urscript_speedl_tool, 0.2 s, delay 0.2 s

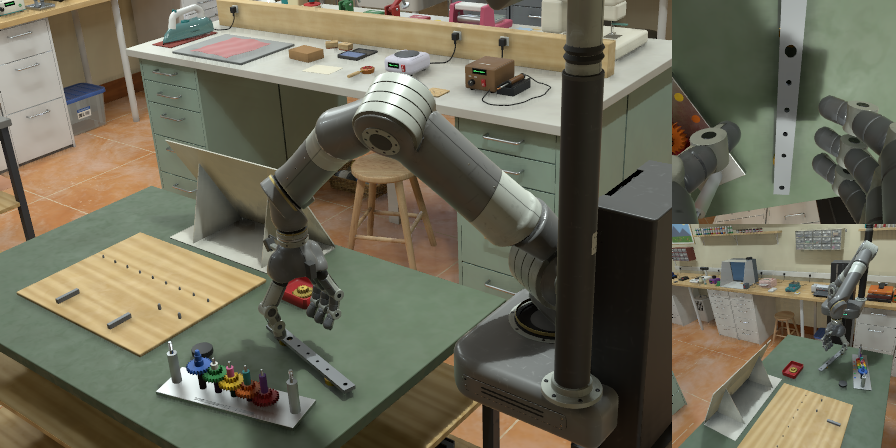R -144 940 1533, 0 100 0, 83 0 55, 67, tips 0 -52 176, 30 39 178, 0 39 178, -30 40 178. Base. Camera 1042, -4 43 90, 100 8 0

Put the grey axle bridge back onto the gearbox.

speedl(in_tool([0.000, 0.000, 0.067, 0.00, 0.00, 0.00]), a=5)
rq_move(170)
set_thumb([0.000, 0.000, 0.000])
set_index([0.000, -0.010, -0.002])
set_middle([0.000, -0.010, -0.002])
set_ring([0.000, -0.010, -0.002])
set_base([0.000, 0.000, 0.00])
